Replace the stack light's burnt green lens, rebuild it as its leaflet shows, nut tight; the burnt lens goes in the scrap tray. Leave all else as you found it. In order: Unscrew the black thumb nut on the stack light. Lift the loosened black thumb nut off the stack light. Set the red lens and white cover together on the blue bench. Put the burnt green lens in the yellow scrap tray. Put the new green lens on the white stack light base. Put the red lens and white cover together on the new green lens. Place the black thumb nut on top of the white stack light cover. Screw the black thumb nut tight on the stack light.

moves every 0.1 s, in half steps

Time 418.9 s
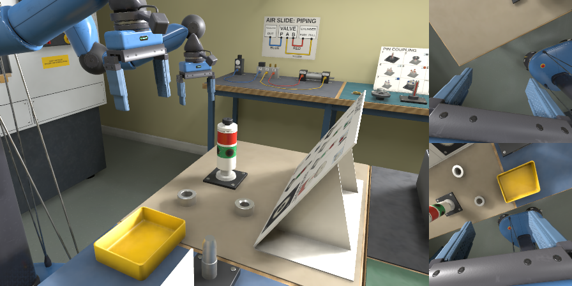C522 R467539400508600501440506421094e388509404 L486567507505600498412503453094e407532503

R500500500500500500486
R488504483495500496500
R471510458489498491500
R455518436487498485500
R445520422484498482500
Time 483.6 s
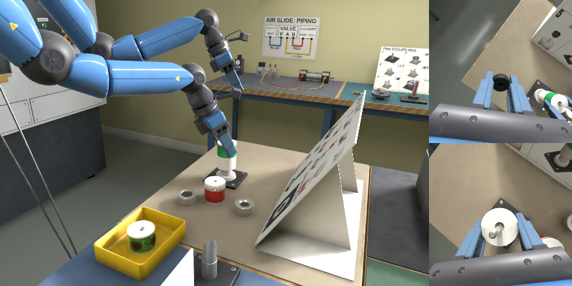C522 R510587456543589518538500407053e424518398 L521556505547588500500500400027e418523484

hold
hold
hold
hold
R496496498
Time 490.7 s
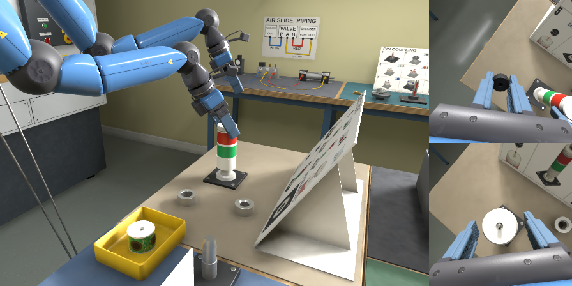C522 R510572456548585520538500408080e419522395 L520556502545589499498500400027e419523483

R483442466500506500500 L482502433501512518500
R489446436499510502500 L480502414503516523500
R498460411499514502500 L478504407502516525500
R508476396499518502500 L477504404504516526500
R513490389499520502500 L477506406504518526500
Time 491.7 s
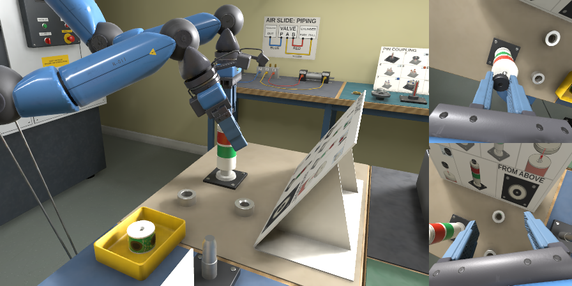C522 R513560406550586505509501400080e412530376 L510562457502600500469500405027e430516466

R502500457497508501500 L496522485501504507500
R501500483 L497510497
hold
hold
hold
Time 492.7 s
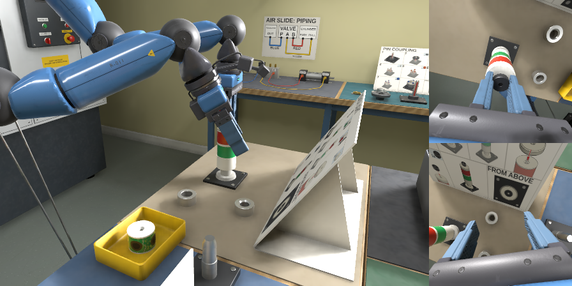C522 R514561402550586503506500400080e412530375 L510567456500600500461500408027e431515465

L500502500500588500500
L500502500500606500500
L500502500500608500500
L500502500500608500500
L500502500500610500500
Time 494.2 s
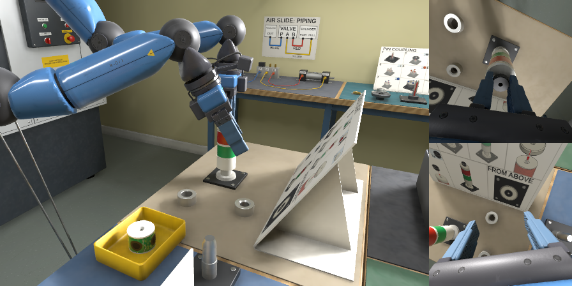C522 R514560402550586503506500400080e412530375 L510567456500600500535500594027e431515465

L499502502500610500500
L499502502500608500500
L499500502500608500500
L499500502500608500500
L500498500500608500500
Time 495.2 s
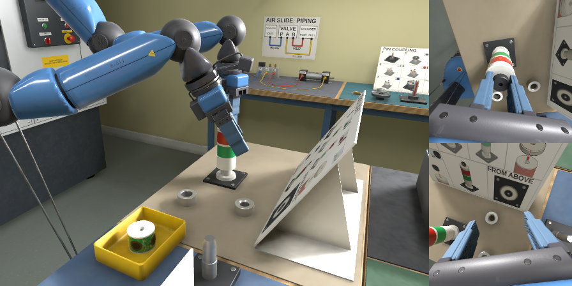C522 R514561402550587503506500400080e412530375 L510567456500600500563500423027e430515465

L500494500500608500500
L500494500500600500500
L500494500501562498500
L500494500501522498500
L500494500500504500500
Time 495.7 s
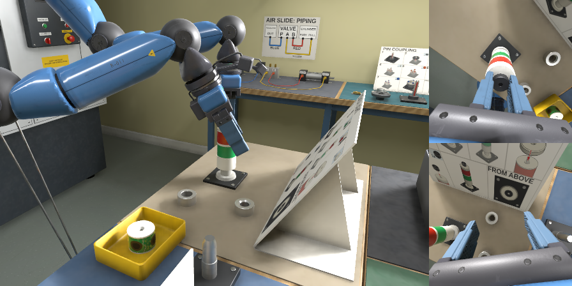C522 R514561402550586503506500400080e412530375 L510567456500600500509500400027e430516465

hold
hold
L500494500500500500514
L500494500500500500511
hold
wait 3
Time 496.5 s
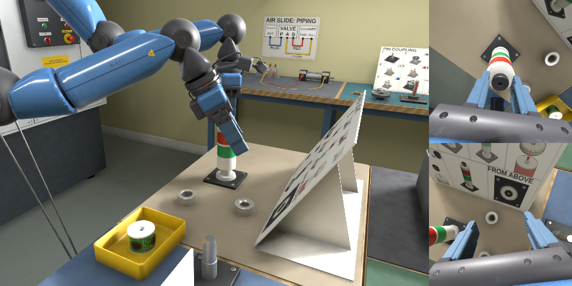C522 R514561402550586503506500400080e412530375 L510566456500600500509500400038e431515465

L497502501500492500500
L499502502500454500500
L500502500500412500500
L498502499500394500500
L498502499500392500500
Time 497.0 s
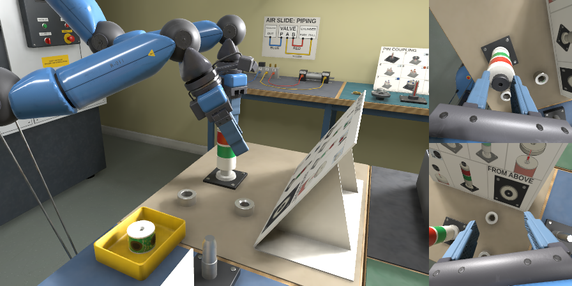C522 R514561402550586503506500400080e412530375 L510567456500600500561500421038e431515465

L500502500500392500500
L500500500500392500500
L500498500500392500500
L498500499500392500500
L498500499500392500500
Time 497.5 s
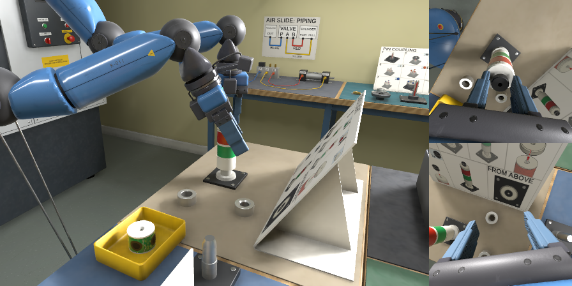C522 R514561402550586503506500400080e412530375 L510567456500600500599500513038e430515465

L500500500500392500500
L500498500500392500500
L499498502500392500500
L499500502500392500500
L500500500500390500500
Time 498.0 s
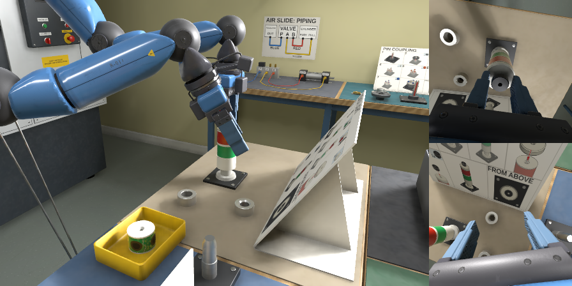C522 R514561402550586503506500400080e412530375 L510567456500600500539500592038e430515465

L498498499500390500500
L498498499498392499500
L500500500498392499500
L500500500500392500500
L500498500500392500500
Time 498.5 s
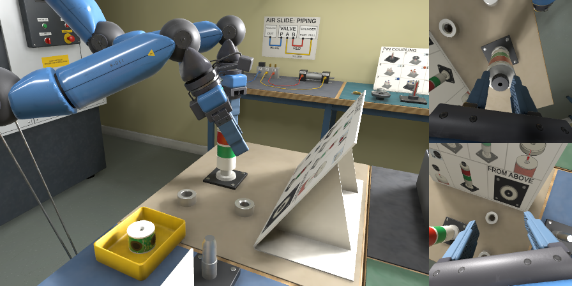C522 R514561402550586503506500400080e412530375 L510567456500600500439500579038e430515465

L500500500500392500500
L500500500500392500500
L500498500500392500500
L498498499500392500500
L498500499500392500500
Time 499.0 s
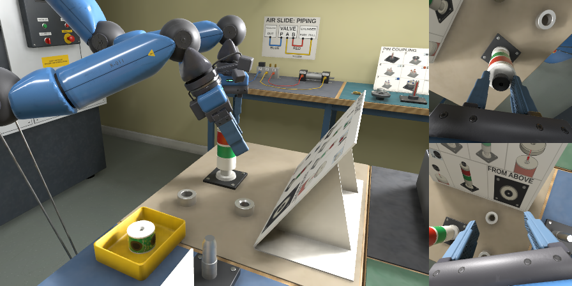C522 R514561402550586503506500400080e412530375 L510567456500600500401500487038e431515465

L500500500500392500500
L500500500500390500500
L500500500501390498500
L498500499501400498500
L498498499500438500500
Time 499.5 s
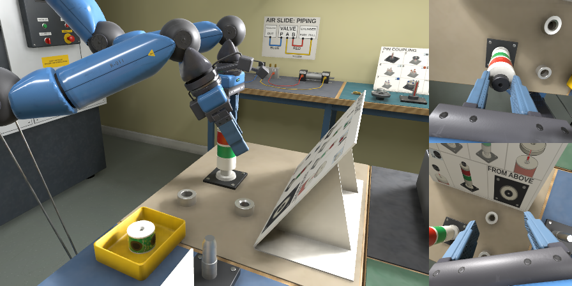C522 R514561402550586503506500400080e412530375 L510567456500600500460500409038e430515465

hold
hold
hold
L500500500500500500462
hold
hold
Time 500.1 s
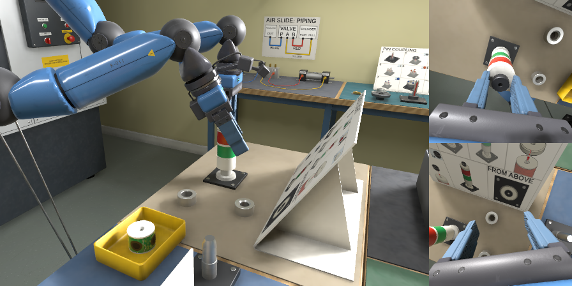C522 R514561402550586503506500400080e412530375 L510567456500600500468500405034e431515465

hold
hold
hold
L499500502500526500500
L499500502500570500500
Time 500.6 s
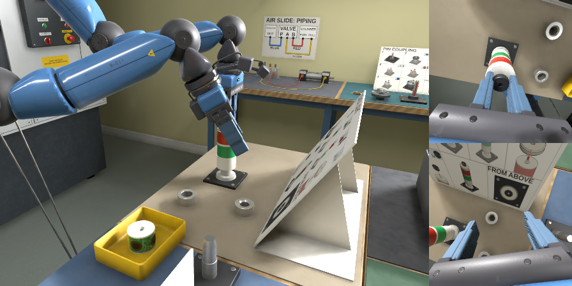C522 R514561402550586503506500400080e412530375 L510567456500600500453500411026e431515465

L499500502500598500500
L500500500500606500500
L500500500500608500500
L500500500500610500500
L499500502500608500500
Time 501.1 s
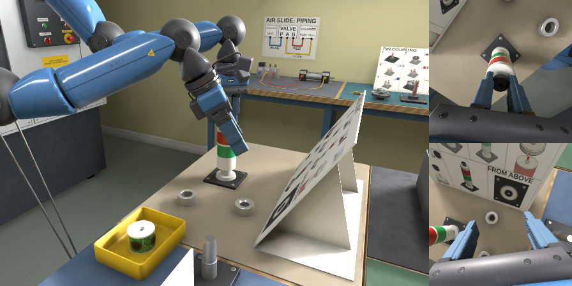C522 R514561402550586503506500400080e412530375 L510567456500600500400500494026e430515465

L499500502500608500500
L499500502500608500500
L500500500500608500500
L500500500500608500500
L500500500500610500500
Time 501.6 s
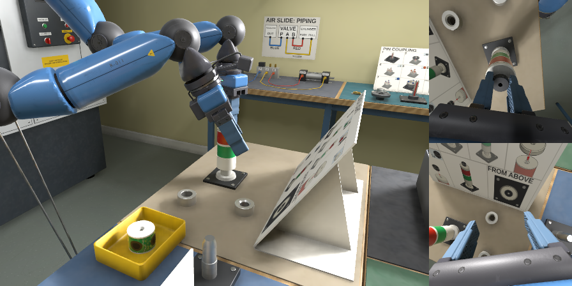C522 R514561402550586503506500400080e412530375 L510567456500600500445500583026e430516465

L499500502500610500500
L499500502500608500500
L500500500500608500500
L500500500500608500500
L500500500500608500500
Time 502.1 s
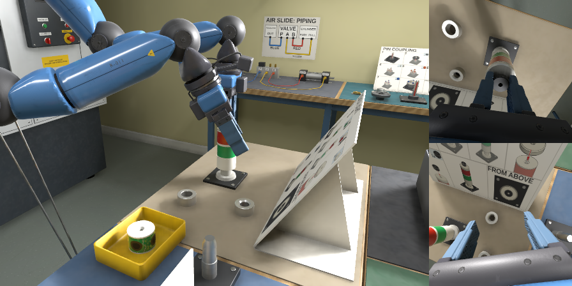C522 R514561402550586503506500400080e412530375 L510567456500600500545500590026e430515465

L500500500500608500500
L500500500500610500500
L500500500500610500500
L500500500500608500500
L500500500500608500500
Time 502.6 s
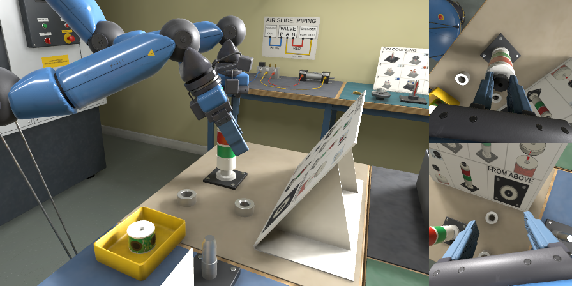C522 R514561402550586503506500400080e412530375 L510567456500600500600500506026e431515465

L500500500500608500500
L500500500500608500500
L500500500500610500500
L500500500500610500500
L500500500500608500500
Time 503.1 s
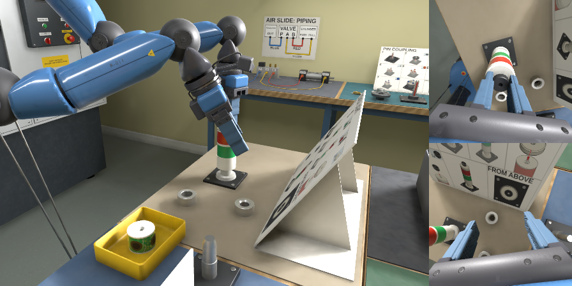C522 R514561402550586503506500400080e412530375 L510567456500600500555500416026e431515465

L500500500500608500500
L500500500500584500500
L500500500500540500500
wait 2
L499500502500500500515
L499500502500500500512
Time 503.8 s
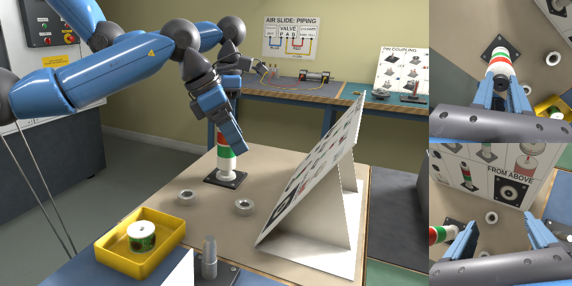C522 R514561402550586503506500400080e412530375 L510567456500600500509500400026e431515465

hold
hold
hold
hold
L501498498500492500500
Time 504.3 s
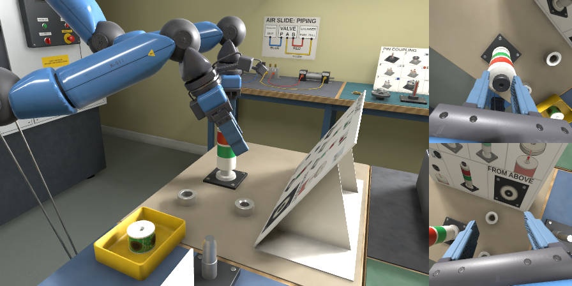C522 R514561402550586503506500400080e412530375 L510567456500600500510500400038e431515465

L499498497500452500500
L498498499500412500500
L500500500500396500500
L500500500501392498500
L500500500501392498500
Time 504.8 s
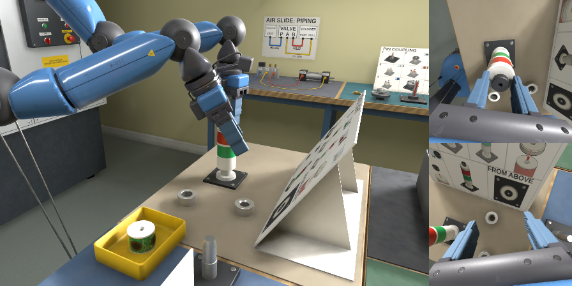C522 R514561402550586503506500400080e412530375 L510567456500600500582500443038e430515465

L500500500500392500500
L500498500500392500500
L500498500500390500500
L498500499500390500500
L497500501500392500500
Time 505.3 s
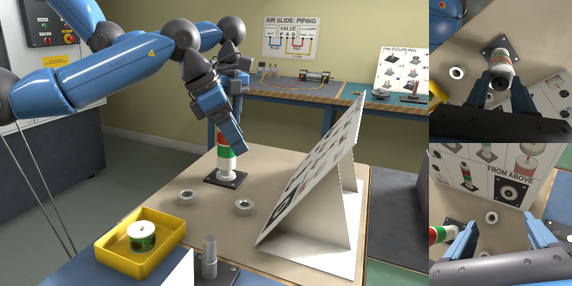C522 R514561402550586503506500400080e412530375 L510567456500600500590500543038e431515465

L499500502500392500500
L500498500500392500500
L500498500498392499500
L500500500498392499500
L500500500500392500500
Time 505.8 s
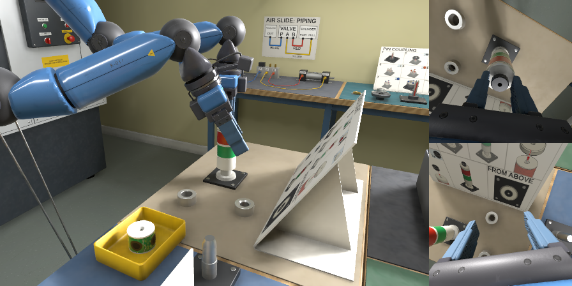C522 R514561402550586503506500400080e412530375 L510567456500600500508500600038e430515465

L498498499500392500500
L498500499500392500500
L500500500500390500500
L500498500500392500500
L500500500500392500500
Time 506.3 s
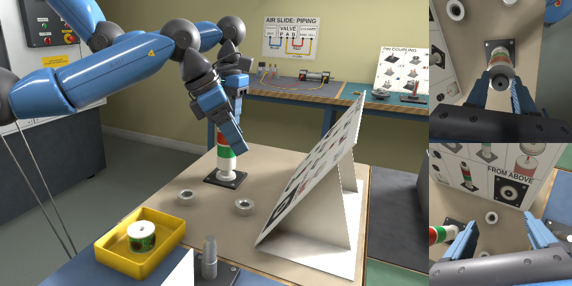C522 R514561402550586503506500400080e412530375 L510567456500600500418500557038e431515465

L500500500500392500500
L500498500500392500500
L498498499500392500500
L498500499500390500500
L500500500501392498500
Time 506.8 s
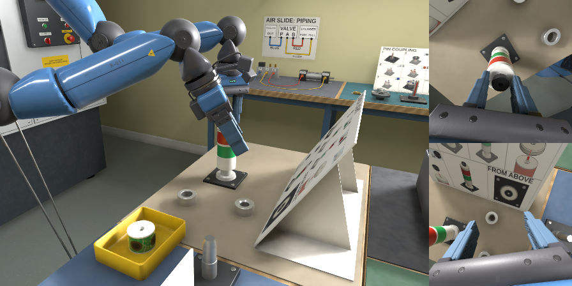C522 R514561402550586503506500400080e412530375 L510567456500600500410500457038e431515465

L500500500501392498500
L500500500500392500500
L500500500500398500500
L500498500500438500500
L498498499500480500500
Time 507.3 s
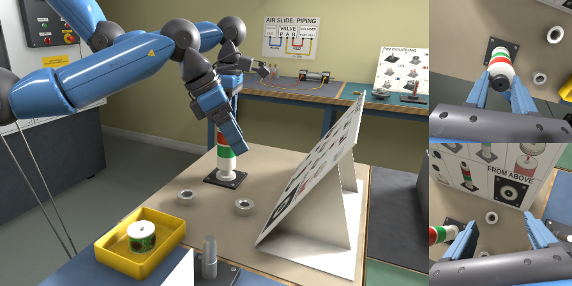C522 R514561402550586503506500400080e412530375 L510567456500600500468500405038e431515465

hold
hold
L499500502500500500462
hold
L500500500
hold
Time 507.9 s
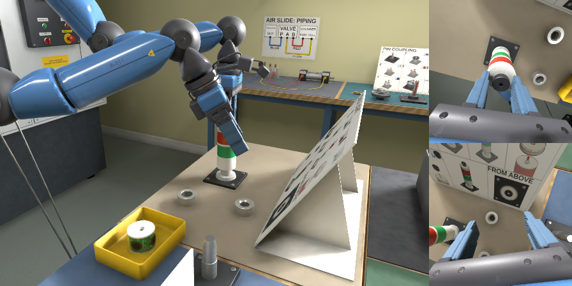C522 R514561402550586503506500400080e412530375 L510567456500600500468500405038e431515465

hold
hold
L500498500501508498500
L500498500501546498500
L500498500500588500500
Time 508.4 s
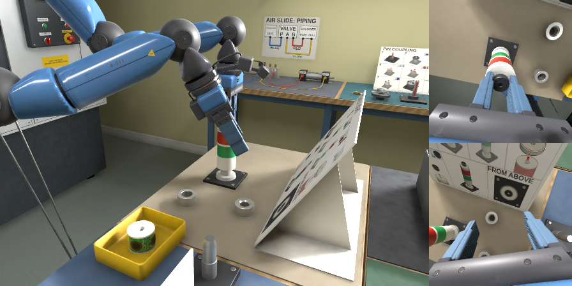C522 R514561402550586503506500400080e412530375 L510567456500600500454500411027e430515465

L500500500500606500500
L500500500500608500500
L499498502500608500500
L499498502500608500500
L500498500500608500500
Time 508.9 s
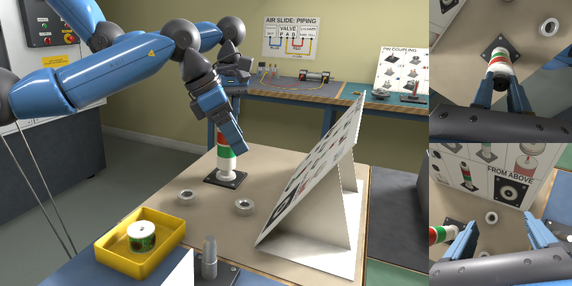C522 R514561402550586503506500400080e412530375 L510567456500600500400500494027e430516465

L500498500500608500500
L500500500500608500500
L500500500500610500500
L500498500500610500500
L500498500500608500500
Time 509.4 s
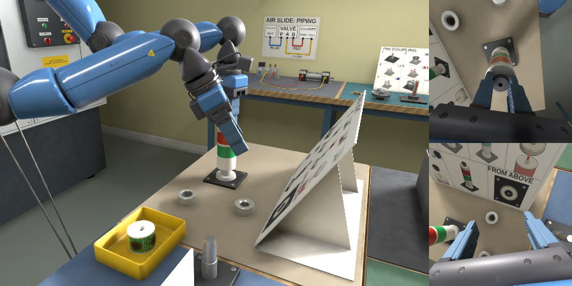C522 R514561402550586503506500400080e412530375 L510567456500600500445500584027e430515465

L500498500500608500500
L499498502500608500500
L499500502500608500500
L500500500500608500500
L500498500500608500500
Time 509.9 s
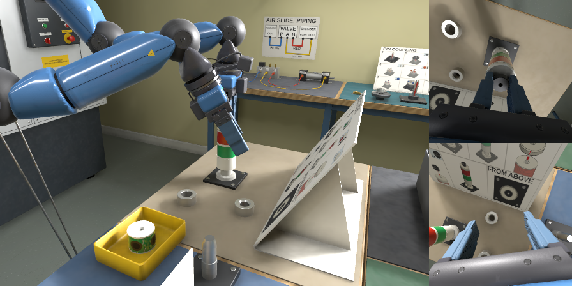C522 R514561402550586503506500400080e412530375 L510567456500600500545500589027e430515465

L500498500500610500500
L500498500500610500500
L500498500500608500500
L500500500500608500500
L500500500500608500500
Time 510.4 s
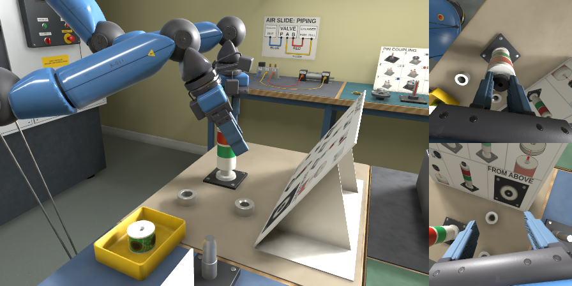C522 R514561402550586503506500400080e412530375 L510567456500600500600500506027e431515465

L499498502500608500500
L499498502500608500500
L500498500500608500500
L500498500500610500500
L500500500500610500500
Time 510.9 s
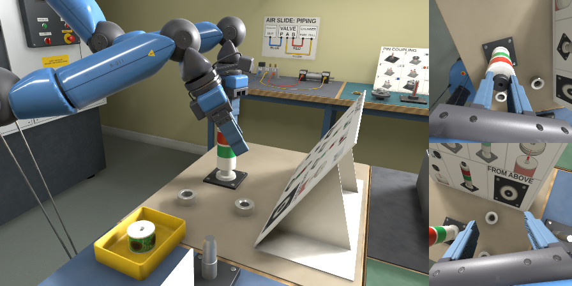C522 R514561402550586503506500400080e412530375 L510567456500600500555500417027e431515465

L500500500500602500500
L500498500500562500500
L500498500500520500500
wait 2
L499498502500500500515
L499498502500500500511
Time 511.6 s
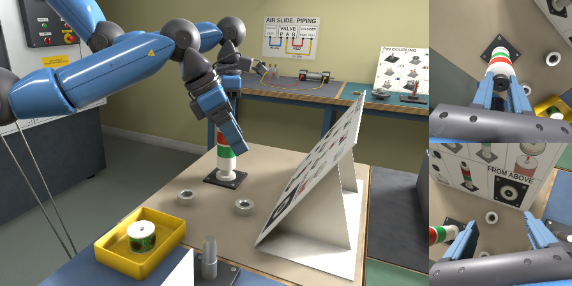C522 R514561402550586503506500400080e412530375 L510567456500600500509500400027e431515465

hold
hold
L500500500
hold
L498500499500474500500
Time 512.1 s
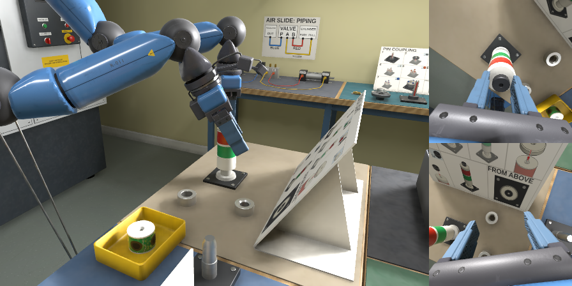C522 R514561402550586503506500400080e412530375 L510567456500600500509500400038e431515465

L498500499500430500500
L498500499500402500500
L500498500500394500500
L500498500500392500500
L500500500500390500500
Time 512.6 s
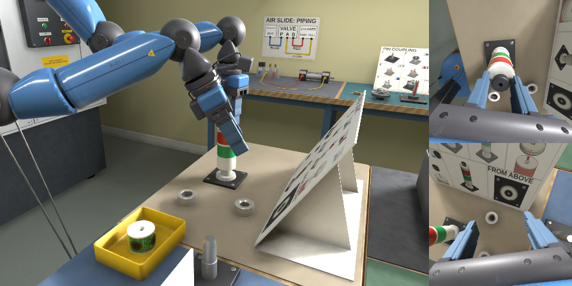C522 R514561402550586503506500400080e412530375 L510567456500600500582500443038e431515465

L500500500500390500500
L498500499500392500500
L498498499500392500500
L500500500500392500500
L500500500500392500500
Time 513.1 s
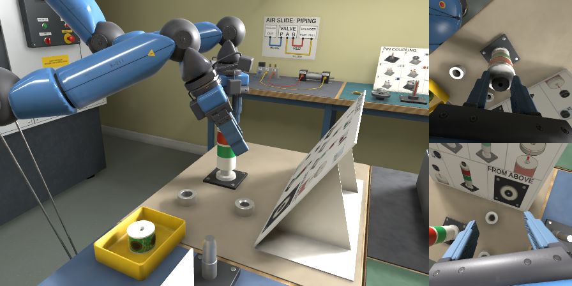C522 R514561402550586503506500400080e412530375 L510567456500600500590500543038e430515465

L500498500500392500500
L500498500500392500500
L500500500500392500500
L500500500500392500500
L500498500500392500500
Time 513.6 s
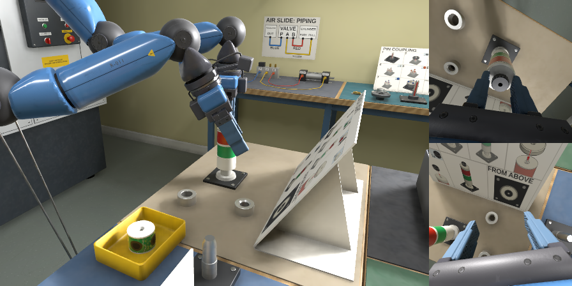C522 R514561402550586503506500400080e412530375 L510567456500600500508500600038e431515465

L498498499500392500500
L497500501500390500500
L499500502498390499500
L500500500498392499500
L500500500500392500500
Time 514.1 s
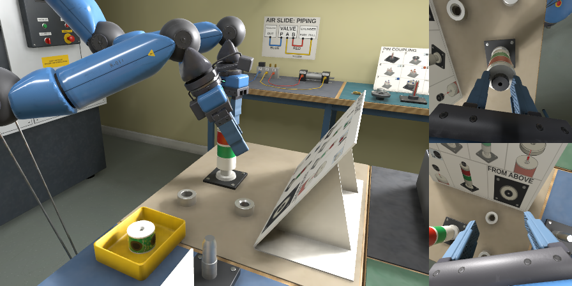C522 R514561402550586503506500400080e412530375 L510567456500600500418500557038e430515465

L500500500500392500500
L500498500500392500500
L498498499500392500500
L498498499500392500500
L500500500500392500500
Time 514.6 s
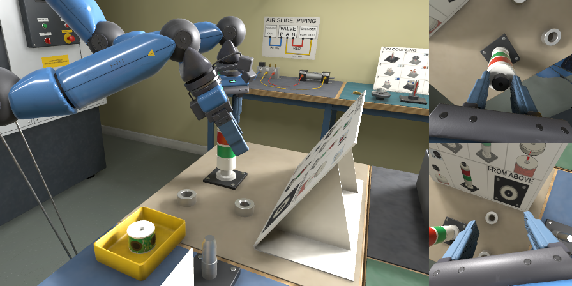C522 R514561402550586503506500400080e412530375 L510567456500600500410500457038e430515465

L500500500500392500500
L500500500500392500500
L500500500500416500500
L500498500500460500500
hold
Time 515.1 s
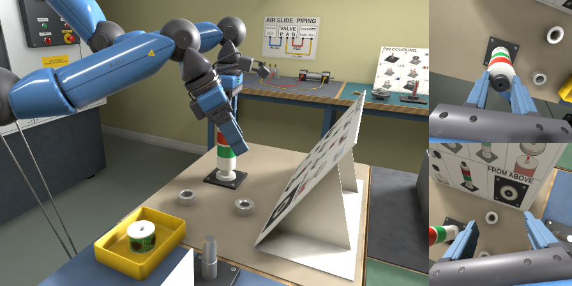C522 R514561402550586503506500400080e412530375 L510567456500600500468500405038e431515465

hold
L498500499
hold
hold
L498500499
hold
hold
hold
L500498500500500500462
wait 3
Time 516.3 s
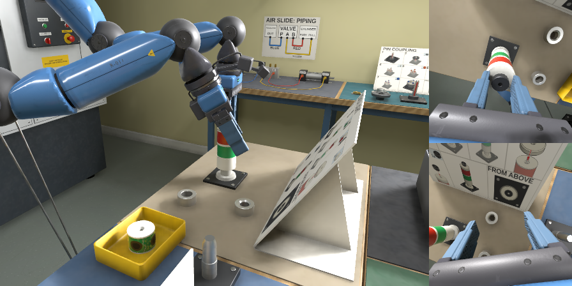C522 R514561402550586503506500400080e412530375 L510567455500600500468500405036e431515465

hold
hold
L498500499500524500500
L498500499500570500500
L498500499500600500500
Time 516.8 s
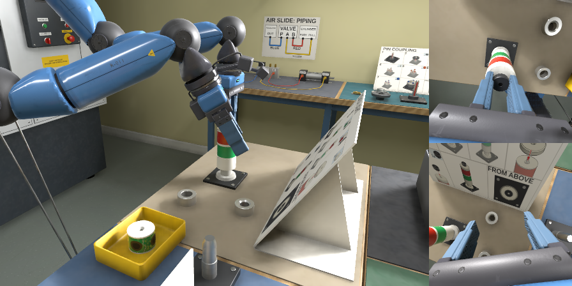C522 R514561402550586503506500400080e412530375 L510567456500600500445500416026e430515465

L498500499500606500500
L498500499500608500500
L498500499500610500500
L498500499500608500500
L498500499500608500500
